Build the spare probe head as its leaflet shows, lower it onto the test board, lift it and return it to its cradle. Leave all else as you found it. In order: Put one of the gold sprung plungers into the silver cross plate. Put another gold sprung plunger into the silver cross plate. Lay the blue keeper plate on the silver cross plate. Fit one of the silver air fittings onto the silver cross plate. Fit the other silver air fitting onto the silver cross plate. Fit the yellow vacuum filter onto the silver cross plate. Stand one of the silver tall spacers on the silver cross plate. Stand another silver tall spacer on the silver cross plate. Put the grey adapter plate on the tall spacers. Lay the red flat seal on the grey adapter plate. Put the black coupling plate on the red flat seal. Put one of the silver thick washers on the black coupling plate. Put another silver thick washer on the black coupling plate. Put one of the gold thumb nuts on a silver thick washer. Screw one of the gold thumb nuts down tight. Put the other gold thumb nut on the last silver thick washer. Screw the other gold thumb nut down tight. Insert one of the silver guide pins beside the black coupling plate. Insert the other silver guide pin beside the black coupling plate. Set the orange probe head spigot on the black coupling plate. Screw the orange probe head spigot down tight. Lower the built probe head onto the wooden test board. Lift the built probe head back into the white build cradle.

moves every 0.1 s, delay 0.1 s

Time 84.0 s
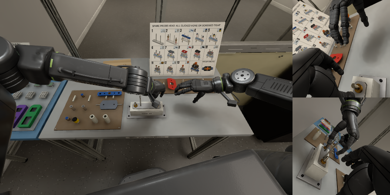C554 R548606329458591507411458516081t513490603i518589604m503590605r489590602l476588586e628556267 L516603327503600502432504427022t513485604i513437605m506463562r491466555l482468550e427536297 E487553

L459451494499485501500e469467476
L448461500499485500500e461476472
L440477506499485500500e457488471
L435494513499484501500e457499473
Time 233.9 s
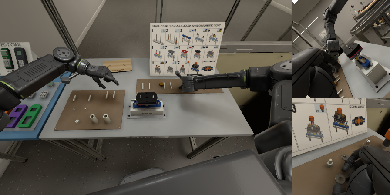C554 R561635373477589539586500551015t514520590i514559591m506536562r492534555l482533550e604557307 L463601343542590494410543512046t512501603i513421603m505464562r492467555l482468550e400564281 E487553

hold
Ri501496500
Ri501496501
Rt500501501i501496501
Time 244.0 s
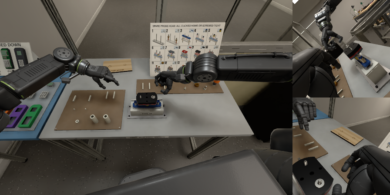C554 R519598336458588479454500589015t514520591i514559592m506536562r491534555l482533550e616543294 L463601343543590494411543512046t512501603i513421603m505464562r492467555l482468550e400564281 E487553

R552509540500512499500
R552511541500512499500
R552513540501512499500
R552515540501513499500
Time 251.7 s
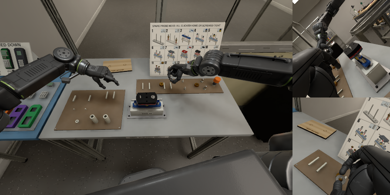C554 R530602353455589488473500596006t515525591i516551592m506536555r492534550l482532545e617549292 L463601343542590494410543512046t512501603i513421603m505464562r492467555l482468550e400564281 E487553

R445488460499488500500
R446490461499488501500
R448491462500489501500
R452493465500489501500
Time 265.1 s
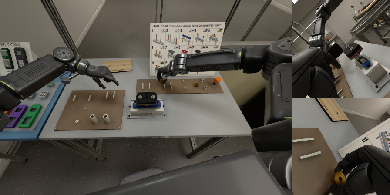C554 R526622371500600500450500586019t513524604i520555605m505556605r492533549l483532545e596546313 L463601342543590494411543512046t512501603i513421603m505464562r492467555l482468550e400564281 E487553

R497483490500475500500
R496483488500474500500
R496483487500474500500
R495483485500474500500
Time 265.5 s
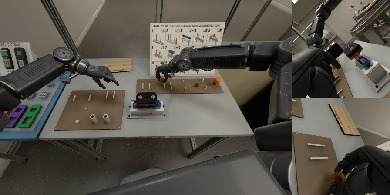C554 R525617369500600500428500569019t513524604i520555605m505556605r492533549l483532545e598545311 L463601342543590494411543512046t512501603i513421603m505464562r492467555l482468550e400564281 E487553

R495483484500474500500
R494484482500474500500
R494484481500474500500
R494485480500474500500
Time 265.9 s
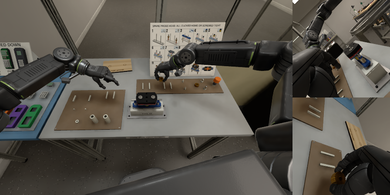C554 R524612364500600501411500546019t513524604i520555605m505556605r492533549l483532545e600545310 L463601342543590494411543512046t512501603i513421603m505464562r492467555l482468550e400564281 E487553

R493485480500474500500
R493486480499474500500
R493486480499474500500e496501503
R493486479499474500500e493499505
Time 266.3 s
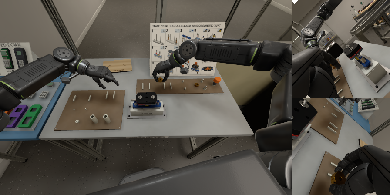C554 R522607358500600501402500518019t513524604i520555605m505556605r492533549l483532545e601547310 L463601342542590494410543512046t512501603i513421603m505464562r492467555l482468550e400564281 E487553

R493487479500474500500
R493487479500474500500
R493488479500474500500
R493489478500474500500
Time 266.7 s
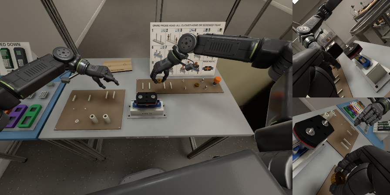C554 R520603352500600501401500490019t513524604i520555605m505556605r492533549l483532545e599546311 L463601342542590494410543512046t512501603i513421603m505464562r492467555l482468550e400564281 E487553

R493489478499474500500
R493490478499474500500e488497508
R493490479500475499500e487493508
R493491480500475499500e485493509
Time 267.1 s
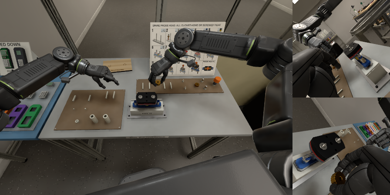C554 R517599345499600501408500462019t513524604i520555605m505556605r492533549l483532545e597546312 L463601342542590494410543512046t512501603i513421603m505464562r492467555l482468550e400564281 E487553

R493491481500475499500e483495510
R494492482499474500500e483499510
R494492482499474500500e483495509
R494494483500474500500e481490509
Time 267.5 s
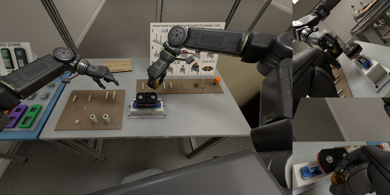C554 R515597339500600501422500437019t513524604i520555605m505556605r492533549l483532545e593545315 L463601342543590494410543512046t512501603i513421603m505464562r492467555l482468550e400564281 E487553

R495494484500474500500e480483508
R495495485500475500500e477478508
R496495485500475500500e476476507
R496495486500475499500e476478506
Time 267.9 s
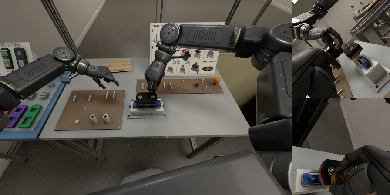C554 R513596334499600501444500417019t513524604i520555605m505556605r492533549l483532545e587540317 L463601342543590494410543512046t512501603i513421603m505464562r492467555l482468550e400564281 E487553

R496496488500475499500e473475505
R497497489500475499500e470471503
R497498490500478500500e471470501
R498500491500483500500e476477500
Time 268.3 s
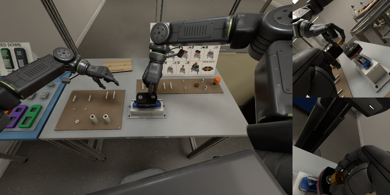C554 R512595331499600500469500405019t513524604i520555605m505556605r492533549l483532545e579532319 L463601342543590494410543512046t512501603i513421603m505464562r492467555l482468550e400564281 E487553

R498503493500489500500e483488501
R500507496e490497502
R500506498
hold
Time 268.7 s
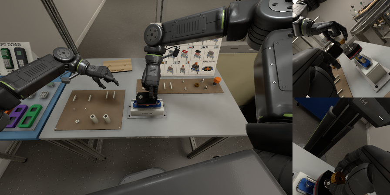C554 R512595328499600500484500401019t513524604i520555605m505556605r492533549l483532545e573526319 L463601342543590494411543512046t512501603i513421603m505464562r492467555l482468550e400564281 E487553

hold
hold
hold
R501500499499500502500
R502501500498500503500
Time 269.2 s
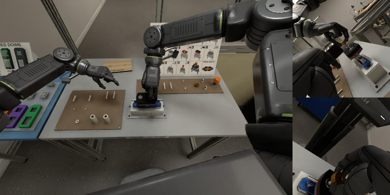C554 R512597328499600500485500401019t513524604i520555605m505556605r492533549l483532545e573527319 L463601342543590494411543512046t512501603i513421603m505464562r492467555l482468550e400564281 E487553

R503502500498500505500
R503503500498500505500
R502503499
R501503499499500502500
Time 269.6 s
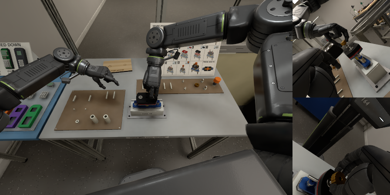C554 R512597329495600498485497401019t513524604i520555605m505556605r492533549l483532545e575528319 L463601342543590494411543512046t512501603i513421603m505464562r492467555l482468550e400564281 E487553

R500503499
R500504499
R500505499
R500505499
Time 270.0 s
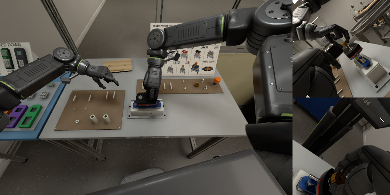C554 R512599329493600497485496401019t513524604i520555605m505556605r492533549l483532545e575530319 L463601342543590494411543512046t512501603i513421603m505464562r492467555l482468550e400564281 E487553

hold
hold
hold
R501501499500504500500
R501501499499509500500
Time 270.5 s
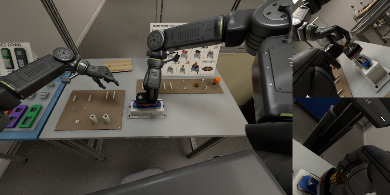C554 R512600329494600497485496401019t513524604i520555605m505556605r492533549l483532545e575530320 L463601342543590494411543512046t512501603i513421603m505464562r492467555l482468550e400564281 E487553

R501500499499519500500
R500501498498529499500e524509494
R500501498497545499500e540520489
R500501498496559498500e553528482
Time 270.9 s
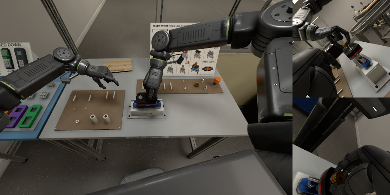C554 R512600329494600498464496407019t513524604i520555605m505556605r492533549l483532545e579531319 L463601342543590494411543512046t512501603i513421603m505464562r492467555l482468550e400564281 E487553

R501500499495569499500
R501500499495573499500
R500500499495573499500
R500501499496571499500e526476474
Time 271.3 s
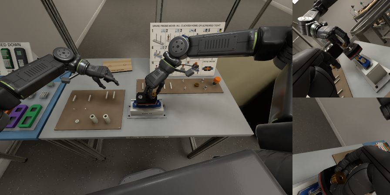C554 R512600329495600498410495456019t513525604i520555605m505557605r492533549l483532545e595537312 L463601343543590494411543512046t512501603i513421603m505464562r492467555l482468550e400564281 E487553

R499500499496563500500
R500500499497554501500e497459486
R500500497497547501500e495473492
R499501496496547500500e503504499
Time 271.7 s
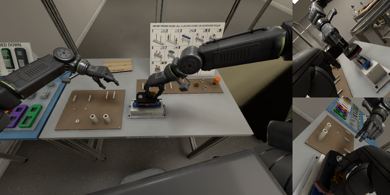C554 R512600329495600497403496524019t513525604i520556605m505556605r492533549l483532545e601527305 L463601343543590494411543512046t512501603i513421603m505464562r492467555l482468550e400565282 E487553

R499501497496556499500e506530508
R500500500497566499500
R500499502498573499500l499500501
R499499502498575499500e450493531
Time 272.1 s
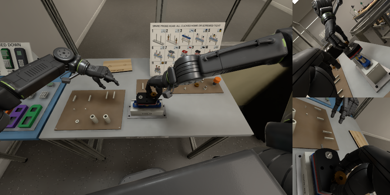C554 R512600328495600495442501582019t513525604i520556605m505556605r492533549l483532545e599532308 L463601343542590494410543512046t512501603i513421603m505464562r492467555l482468550e400564281 E487553

R499499501498575499500e429468529
R499500500497574498500e413447520
R500500500497574497500m500493498e404438507
R501500500497574496500e402439493
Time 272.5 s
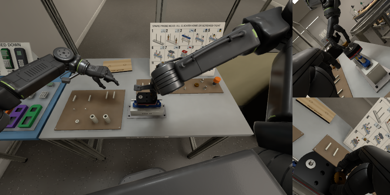C554 R511600328492600495510506599019t513523605i520554605m505556605r492534549l482532546e583524315 L463601343542590494410543512046t512501603i513421603m505464562r492467555l482468550e400565281 E487553

R501499500497575496500e407447482
R501499500497575496500e423467484
R501499500496575497500e439484488
R501499500496570497500e455495493
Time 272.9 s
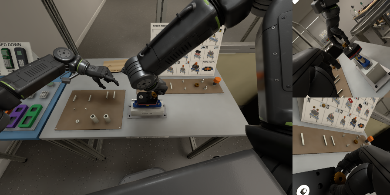C554 R512600329493600497580507559019t513523605i520554605m505556605r492534549l482532546e555506312 L463601343543590494411543512046t512501603i513421603m505464562r492467555l482468550e401564281 E487553

R501499500496559498500
R500499499497543499500
R501499499499525500500
hold
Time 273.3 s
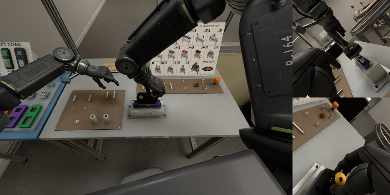C554 R512600329494600497600506501019t512523605i520554605m505556605r492534549l482532546e544506310 L463601342543590494411543512046t512501603i513421603m505464562r492467555l482468550e401564281 E487553

R501500499500504500500
hold
hold
R500499498501497497500t502512497i499495499m500494498e484496493
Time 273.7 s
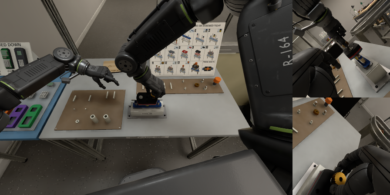C554 R512600329494600497600506494019t512523605i520554605m505556605r492534549l482532546e544507311 L463601342543590494411543512046t512501603i513421603m505464562r492467555l482468550e401564281 E487553

R499500498503492494500t501505499i500498499m500498499e474492487
R499500497504483494500t500499500i500501500m500501500
R500500498503472496500t500499500i500501500
R501499499501456498500t500498500i500501500m500502500
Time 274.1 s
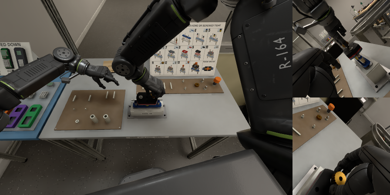C554 R512600329499600500600501505022t513523605i520556605m505557605r492534549l482532546e538504307 L463601342543590494411543512046t512501603i513421603m505464562r492467555l482468550e401564281 E487553

R502499500500443499500t500497500i500502500m500502500e514488494
R501499499500434500500t500494500i500505500m500505500r500500501e531493502
R501500498500430500500t499494499m500504500r500500503l500500501e549503511
R500500498500429501500e559508513
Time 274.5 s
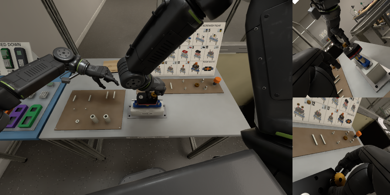C554 R512600329501600500578500562029t513518605i520559605m505560605r492534549l482532546e541500305 L463601343543590494411543512046t512501603i513421603m505464562r492467555l482468550e401564281 E487553

R501500498500428501500t500499500r500499503l501500501e568513512
R500499498500428501500r500500502l501500501e584527513
R500499498500428501500l501500501e599546512
R501499498501429501500t500501500r500500502l500500501e606562505
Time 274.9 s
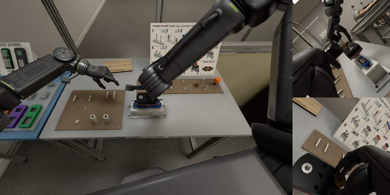C554 R512600328501600499509501600034t512516605i520561605m505562605r492533553l482532547e561504309 L463601343543590494411543512046t512501603i513421603m505464562r492467555l482468550e401564281 E487553

R503500500501429501500l500500501e601568494
R503500500501429501500e586565485
R503500500500430501500r499501501e561551483
R502500500500433502500l500501501
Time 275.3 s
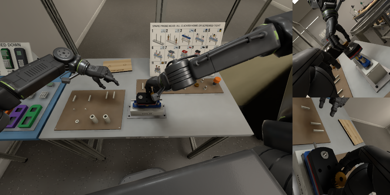C554 R511600328502600499435502576033t513516604i520561605m505562605r492533555l482532549e592523309 L463601342542590494410543512046t512501603i513421603m505464562r492467555l482468550e400564281 E487553

R501499502500438503500e520523493
R499498503500439503500e510531502
R499498502500436503500l500500501
R500498500499432502500
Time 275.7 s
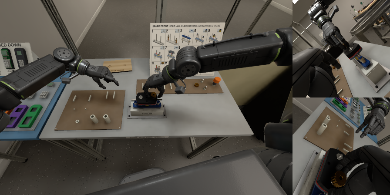C554 R512600329503600500401503516033t513517604i520561605m505562605r491534555l482533549e602532306 L463601343543590494410543512046t512501603i513421603m505464562r492467555l482468550e400564281 E487553

R499498499498429503500
R498498498498428502500e463516528
R498499498498428502500e452507530
R498499498498428501500e442491529
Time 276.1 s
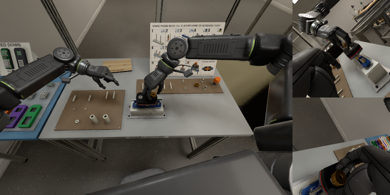C554 R512600329501600501419501442033t513517604i520561605m505562605r491534555l482532550e596542312 L463601342542590494410543512046t512501603i513421603m505464562r492467555l482468550e400564281 E487553

R498499497498428500500e432469524
R499498498499433499500e423444514
R500498498500444499500e421433503
R501497500500461499500e435443495
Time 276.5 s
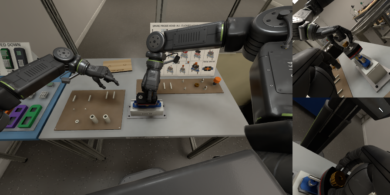C554 R511600328499600500484500401033t513517604i520561605m505562605r491534555l482532550e577535320 L463601342542590494410543512046t512501603i513421603m505464562r492467555l482468550e400564281 E487553

R502497500500478499500
hold
hold
R502500500
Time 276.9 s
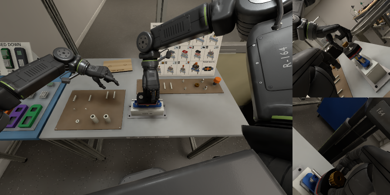C554 R512600328500600500510500401033t513517604i520561605m505562605r491534555l482532550e562520319 L463601342543590494411543512046t512501603i513421603m505464562r492467555l482468550e401564281 E487553

hold
Rt500503500i500498500m500497500
Rt500505500i500496500m500495500
R500500499501501500500
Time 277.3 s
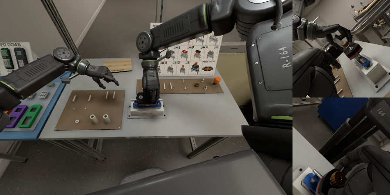C554 R512600328500600500511500401031t513518604i520561605m505561605r491534555l482532550e562520319 L463601342543590494411543512046t512501603i513421603m505464562r492467555l482468550e400564281 E487553

Rt500505500i500496500m500495500
R501499499500502500500t500504500i500496500m500495500
R501499499500504500500t500504500i499496500
R501499499500508500500t500504499i499499500m500498499
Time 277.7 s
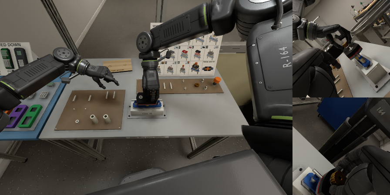C554 R512600328500600500509500400022t513522605i521557605m505556606r491534555l482532550e562520319 L463601342543590494411543512046t512501603i513421603m505464562r492467555l482468550e400564281 E487553

R501500499500515500500t501512497i499496499m500495498r500500498l500501498e516510502
R501500499500525500500t502519493i499492497m500492496l501500498e528516502
R501500499500541500500t503520493i499491497m500491496r500500497e547526500
R501499499500555500500t503520493i499490497m500489496l501501498e561533495
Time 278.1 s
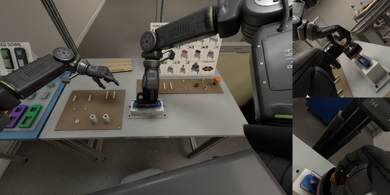C554 R512600328500600500491500400019t512524604i520556605m505556605r491534554l482533548e566522319 L463601342543590494411543512046t512501603i513421603m505464562r492467555l482468550e401564281 E487553

R501499498500565501500r500500498l501500498e570538488
R501499498500570501500r500500498e568534481
R501499499500572501500t503520493r500500498l500500498
R501499499500572501500e547505473
